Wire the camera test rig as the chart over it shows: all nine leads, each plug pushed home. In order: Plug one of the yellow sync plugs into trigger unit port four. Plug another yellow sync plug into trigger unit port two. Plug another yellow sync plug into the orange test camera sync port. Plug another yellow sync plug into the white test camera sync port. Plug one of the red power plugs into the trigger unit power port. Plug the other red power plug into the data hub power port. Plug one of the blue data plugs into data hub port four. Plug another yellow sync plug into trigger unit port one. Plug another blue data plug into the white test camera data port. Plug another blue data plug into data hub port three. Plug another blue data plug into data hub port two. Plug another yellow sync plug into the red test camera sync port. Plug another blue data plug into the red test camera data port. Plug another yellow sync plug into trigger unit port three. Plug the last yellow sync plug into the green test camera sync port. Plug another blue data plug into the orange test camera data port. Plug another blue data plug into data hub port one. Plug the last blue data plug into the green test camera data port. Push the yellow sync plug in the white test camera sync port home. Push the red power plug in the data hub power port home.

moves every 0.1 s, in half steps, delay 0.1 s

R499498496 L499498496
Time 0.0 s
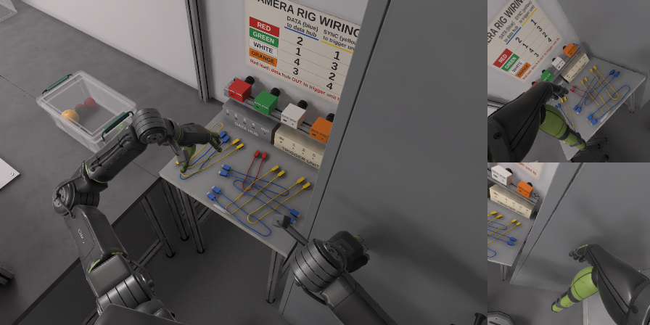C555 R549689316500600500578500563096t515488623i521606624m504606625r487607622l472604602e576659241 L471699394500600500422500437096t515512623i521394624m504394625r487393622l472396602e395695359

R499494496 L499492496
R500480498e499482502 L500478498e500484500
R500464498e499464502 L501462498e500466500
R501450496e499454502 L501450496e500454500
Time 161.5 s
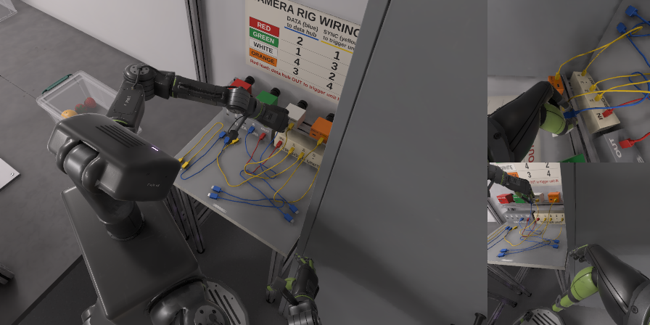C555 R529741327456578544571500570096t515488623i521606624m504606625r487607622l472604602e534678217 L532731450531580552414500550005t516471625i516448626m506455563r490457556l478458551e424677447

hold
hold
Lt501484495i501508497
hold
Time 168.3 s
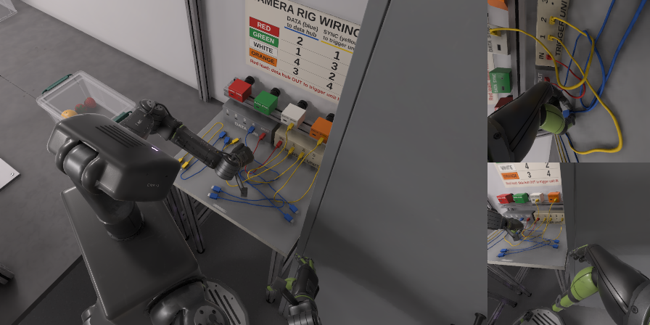C555 R529741327456578544571500570096t515488623i521606624m504606625r487607622l472604602e534678217 L494771443466580549418500443000t516463622i516439623m506457570r490459562l479461556e426704438

L497464502t500511502i499494501m500500501r500500501l500500501
L497470502t500508500i499498500m500500506r500501505l500501504
L498482501r500501505l500501504
Lm500500503r500501503l500500503
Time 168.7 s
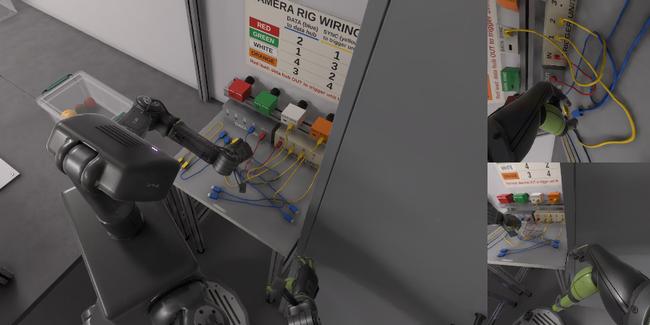C555 R528741327456578544571500570096t515488623i521606624m504606625r487607622l472604602e534678217 L493765443466580549418500443016t515474624i515430625m506457570r490460562l479461556e424702439

Lt500501500m500500501r500500501
hold
L497498500i500501500
L497498500500506500500t501493499i501507499
L496498501501512502500t500497500i500503500
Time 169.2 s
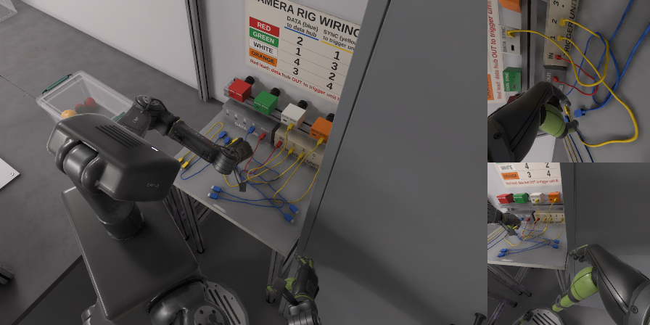C555 R529741327456578544571500570096t515488623i521606624m504606625r487607622l472604602e534678217 L493764443466580549418500443019t515477624i515429625m507457574r490460566l479461559e424701439

L494498502503520500500t501491498i501509498m500499499r500499499l500500499e484482509
L494498502503526500500t500502500i500499500m500499501r500500501l501500500
L492498503504530502500t500494499i501507498m500500499r500500499l500500499
L492498503504530502500t499505501i499496501m500500501r500500501l500500501
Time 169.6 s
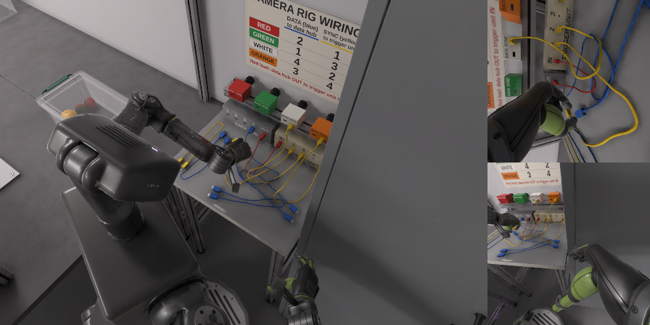C555 R528741327455578544571501570096t515488623i521606624m504606625r487607622l472604602e534678217 L493764444472579554411500455009t516470623i516436624m507456573r490460565l479461559e420698441

L494498502503524500500t500497500i500503500m500500499r500500499l500500499
L496498501502516499500t500504501i499495501m500500501r500500501l500500501
L497498500500508500500
hold
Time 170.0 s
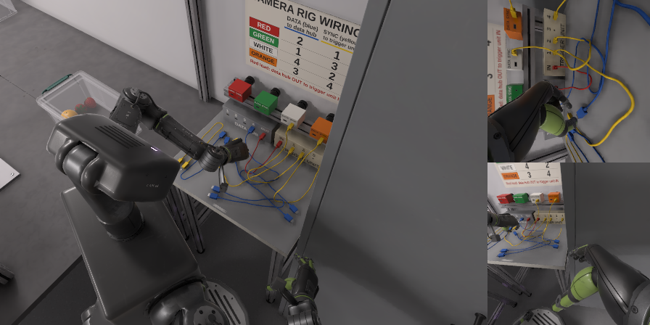C555 R528741327456578544571500570096t515488623i521606624m504606625r487607622l472604602e534678217 L492764445482578561404500471010t515471624i515436625m507456573r490460565l479461559e415695442

hold
hold
L500504500506498501500
L500510500511498502500
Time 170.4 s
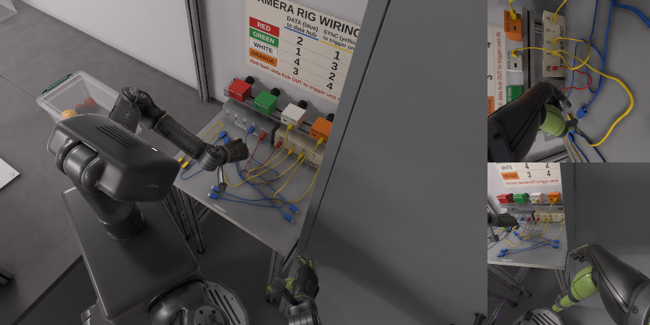C555 R529741327456578544571500570096t515488623i521606624m504606625r487607622l472604602e534678217 L492764445482577561404500472014t515474624i515432625m507457574r490460566l478461560e414695442

L498518501516496506500
L498522504522494507500
L498524501518496505500
L499524498510498503500
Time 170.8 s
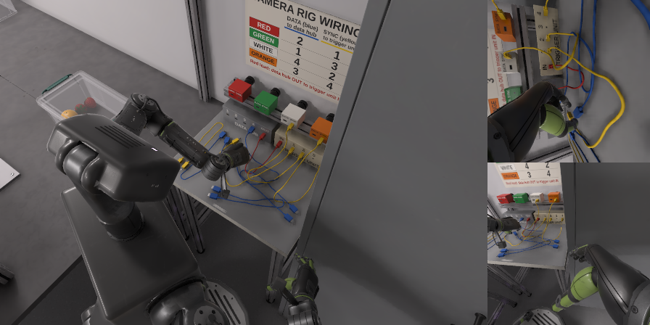C555 R529741327456578544571500570096t515488623i521606624m504606625r487607622l472604602e534678217 L492768446477568570405500469014t515474624i515432625m507457574r490460566l478461560e419700440

L497518500
L498512501
hold
hold
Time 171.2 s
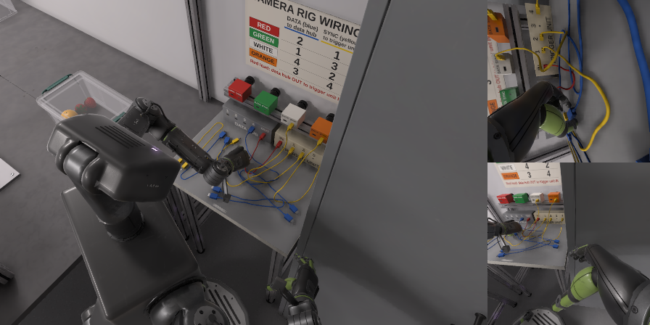C555 R528741327456578544571500570096t515488623i521606624m504606625r487607622l472604602e534678217 L492772446476566571405500468014t515474624i515432625m507457574r490460566l478461560e421703439

Lt500495500i500504500
hold
L499498498t501495500
L499486498t501496500i501505500
L500470497t501496500i501505500
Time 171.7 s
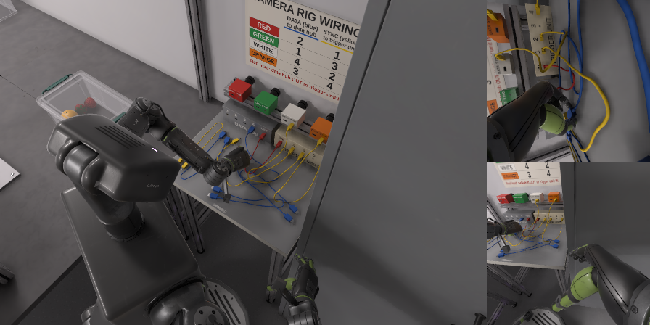C555 R529741327456578544571501570096t515488623i521606624m504606625r487607622l472604602e534678217 L492772446476566571405500469009t514470624i515435625m507457574r490460566l478461560e421703439

L502462496i500504500
L501466494t500500499i500501500
L499478496t501491497i502510497m500500499r500500498l501500499
Lt502481494i503519493m500500497r500500497l501500497
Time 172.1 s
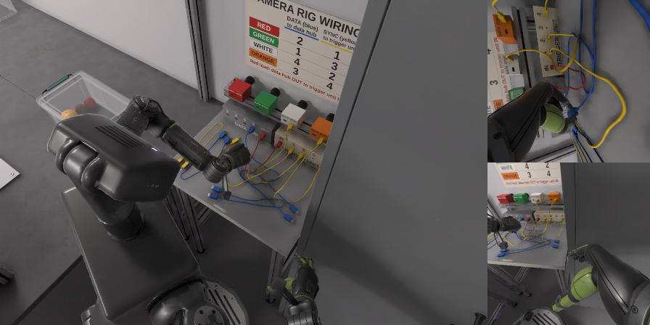C555 R528741327456578544571500570096t515488623i521606624m504606625r487607622l472604602e534678217 L493766445476566571405500469005t515468624i515438626m507457574r490460566l478461560e420701440

Lt502476491i504524490
Lm500500497r500500497l501500497
Lt502476491i504524490m500500497r500500497l501500497
Lm500500497
